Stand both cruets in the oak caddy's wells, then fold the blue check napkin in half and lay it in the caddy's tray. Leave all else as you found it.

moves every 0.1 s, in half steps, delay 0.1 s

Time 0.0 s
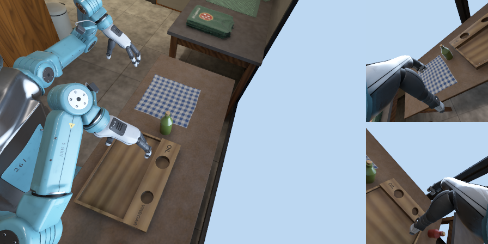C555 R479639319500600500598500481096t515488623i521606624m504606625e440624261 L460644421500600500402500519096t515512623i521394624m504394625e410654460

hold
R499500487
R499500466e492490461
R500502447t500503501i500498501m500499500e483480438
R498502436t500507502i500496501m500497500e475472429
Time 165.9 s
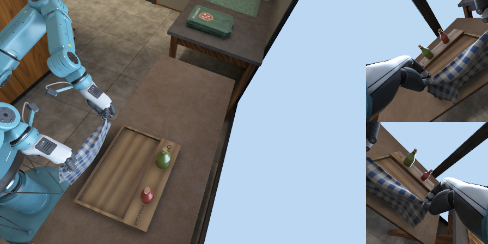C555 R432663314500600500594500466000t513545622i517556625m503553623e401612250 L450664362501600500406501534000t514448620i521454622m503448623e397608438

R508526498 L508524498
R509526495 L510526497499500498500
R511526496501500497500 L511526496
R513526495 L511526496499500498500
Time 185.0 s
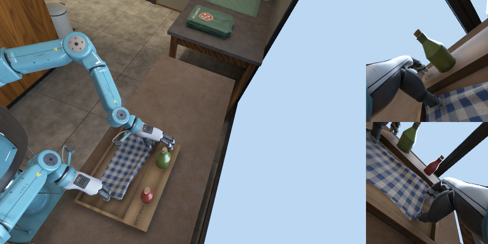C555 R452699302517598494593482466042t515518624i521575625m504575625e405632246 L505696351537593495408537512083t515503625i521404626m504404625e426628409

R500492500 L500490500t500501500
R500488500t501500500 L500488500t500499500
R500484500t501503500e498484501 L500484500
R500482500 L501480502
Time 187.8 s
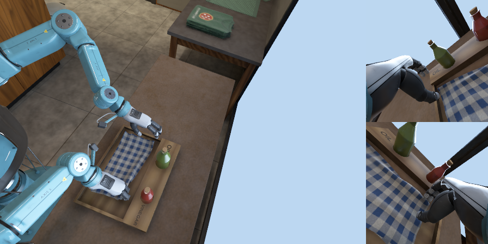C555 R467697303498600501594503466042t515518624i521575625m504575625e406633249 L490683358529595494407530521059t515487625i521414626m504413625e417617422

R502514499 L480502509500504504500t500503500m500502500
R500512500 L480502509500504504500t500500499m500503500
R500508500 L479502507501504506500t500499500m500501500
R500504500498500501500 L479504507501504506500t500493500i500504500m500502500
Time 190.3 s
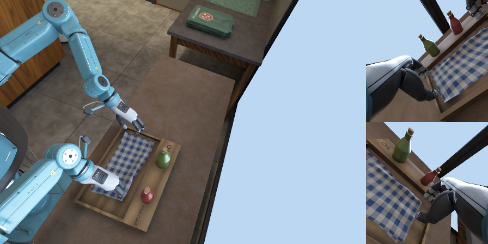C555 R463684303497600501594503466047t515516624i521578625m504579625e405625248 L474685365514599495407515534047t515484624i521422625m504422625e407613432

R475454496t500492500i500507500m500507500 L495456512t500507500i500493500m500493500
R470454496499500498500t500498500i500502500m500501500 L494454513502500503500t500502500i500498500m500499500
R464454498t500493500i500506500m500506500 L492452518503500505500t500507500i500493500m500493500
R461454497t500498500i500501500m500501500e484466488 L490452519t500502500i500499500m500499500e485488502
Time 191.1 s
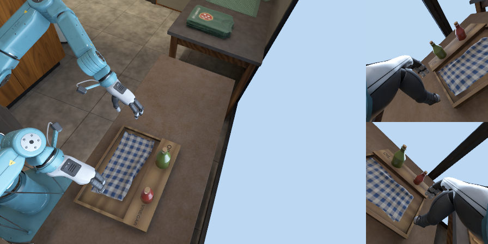C555 R449664302500600500594500466069t515505624i521589626m504589625e399613241 L470666372508600497407509534068t515495624i521412625m504411625e397606437

R454468496t500493500i500507500m500507500 L480462525502500503500t500507500i500493500m500493500
R456472495t500498500i500502500m500502500 L482468524t500502500i500498500m500498500
R461478497t500493500i500507500m500507500 L485474522t500507500i500493500m500493500
R468484497t500490500i500507500m500510500 L487478517501500502500t500510499i500493500m500490500
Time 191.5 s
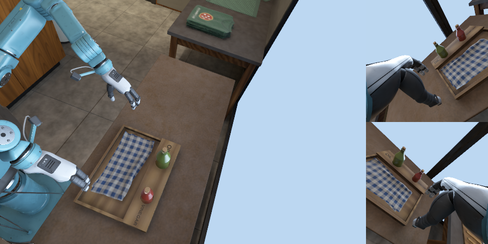C555 R439657300500600500594500466080t515499624i521594626m504594625e396609238 L465658378506600497406507534079t515500624i521406626m504406625e391607442

R481492499t500489499i500508499m500512500 L493488511t500511499i500492500m500488500
R493498500i500507499m500508500 L498496504i500494499
Li500495499
hold
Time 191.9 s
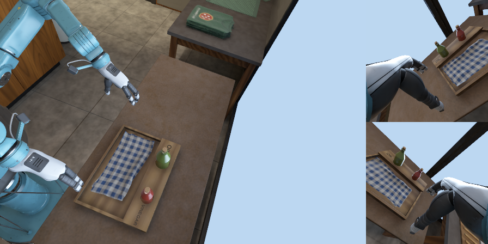C555 R434655300500600500594500466096t515489623i521602626m504606625e394607237 L463655380505600498406506535096t515511623i521397625m504395626e388608443

hold
hold
hold
hold
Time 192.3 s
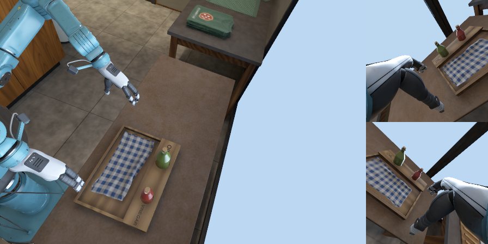C555 R434655300500600500594500466096t515488623i522605624m504606626e394607237 L463655380505600498406506534096t515512623i521396625m504394625e389608443

hold
hold
hold
hold
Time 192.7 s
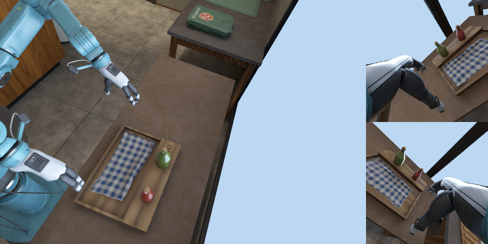C555 R434655300500600500594500466096t515488623i522606624m504606626e394607237 L463655380505600498406506534096t515512623i521396625m504394625e389608443

hold
hold
hold
hold
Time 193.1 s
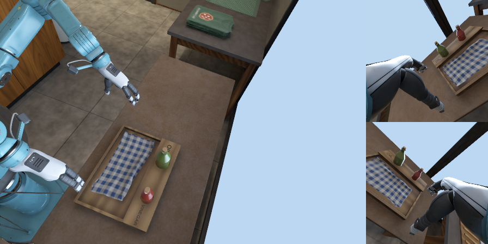C555 R434655300500600500594500466096t515488623i522606624m504606626e394607237 L463655380505600498406506534096t515512623i521396625m504394625e389608443

done
